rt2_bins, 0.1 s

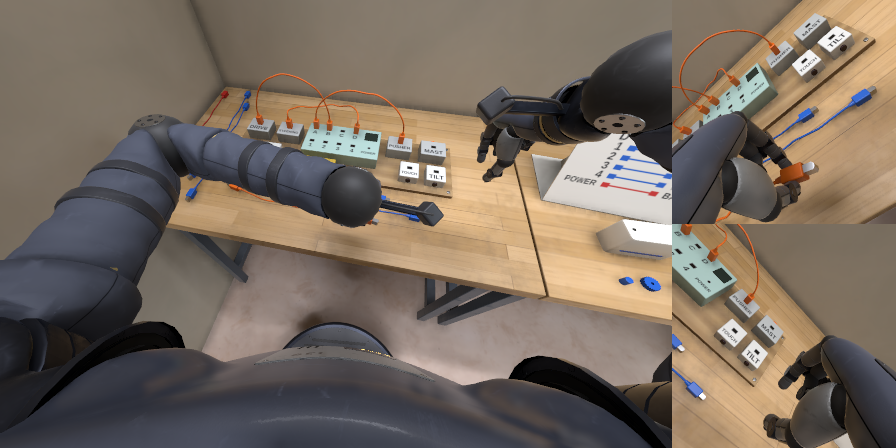R 440 -236 992, 0 -9 -100, 100 0 0, 17, tips 15 25 125, 15 70 125, 6 43 74, -10 40 66, -22 39 60. L 392 -32 875, 0 0 -100, -99 17 0, 3, tips 15 -35 124, 16 -60 125, 7 -45 63, -10 -43 56, -22 -42 51. Base. Camera 118 5 1297, 51 4 -86, 8 -100 0

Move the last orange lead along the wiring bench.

0 128 128 128 128 128 128 211 128 128 128 128 128 128 128 128 128 128 128 128 128 128 128 125 119 114 128 128 130 255 128 128 128 128 128 128 128 128 128 128 128 128 128 128 128 128 128 128
